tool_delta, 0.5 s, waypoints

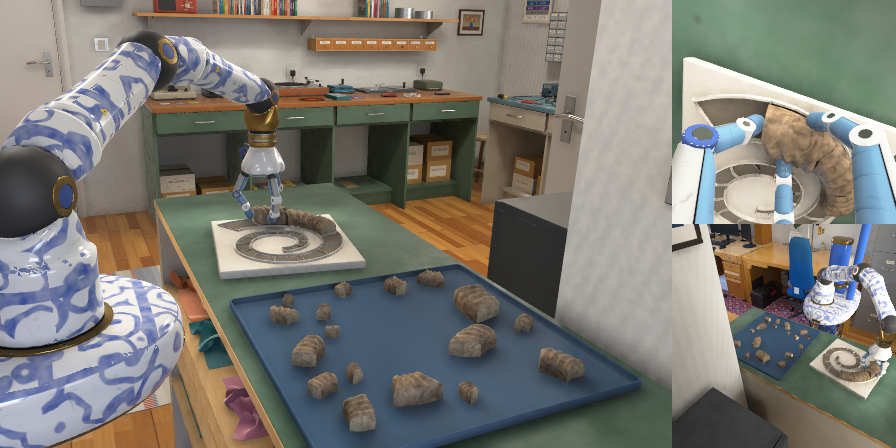R -150 400 1263, 1 100 0, 100 -1 7, 48, tips 0 -30 146, 30 17 146, -28 16 146. Base. Camera 441, 1 32 95, 100 -2 0

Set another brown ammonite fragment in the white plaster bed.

R499502505500500500504t500498500i502501500m498501500 B500500500
